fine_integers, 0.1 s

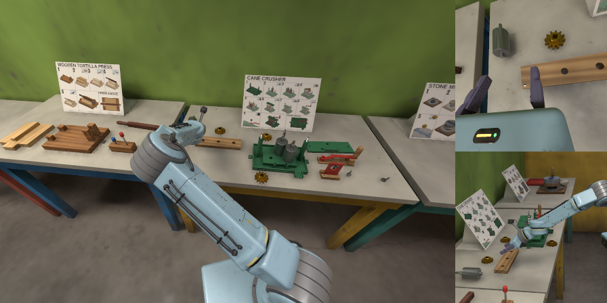R 760 125 130, 81 -26 -53, -32 -95 -3, 72. Base. Camera 19 167 695, 69 -16 -71, -22 -97 0
76028,12484,12977,25946,-4481,14488,7157,0,0,0

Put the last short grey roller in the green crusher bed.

80677,14977,11432,25779,-4417,15471,7200,2,1,-1
